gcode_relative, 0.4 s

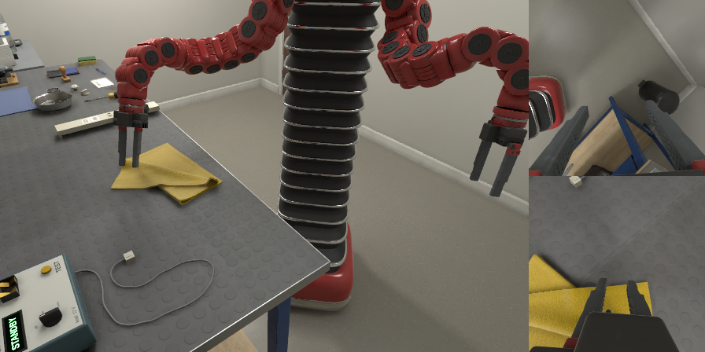R 527 -527 991, 47 -4 -88, -2 -100 3, 28. L 542 370 1033, 24 -7 -97, 97 7 23, 80. Camera 1235 -33 1496, -80 -13 -58, -16 99 0

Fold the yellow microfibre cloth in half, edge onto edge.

T1 G91 G1 X9.4 Y-35.0 Z3.4 A1.0 B3.8 C5.7 S27.9
T2 G91 G1 X-0.1 Y0.2 Z0.1
